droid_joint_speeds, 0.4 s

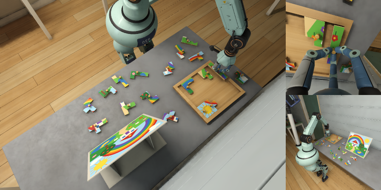R joints -17 41 93 -4 38 -51, 496 162 53, 0 0 -100, 32 95 0, 7, tips 0 -11 146, 12 7 146, -9 5 147. Torso joints 255. Base. Camera 679 -517 932, -34 25 -91, 63 78 -2

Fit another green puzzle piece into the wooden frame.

[0.00, 0.02, 0.01, -0.01, -0.04, 0.01, 1.00, 0.000, 0.000, 0.000, 0.000, 0.000, 0.000, 0.000, 0.000, 0.000, 0.000, 0.000, 0.000, 0.000]
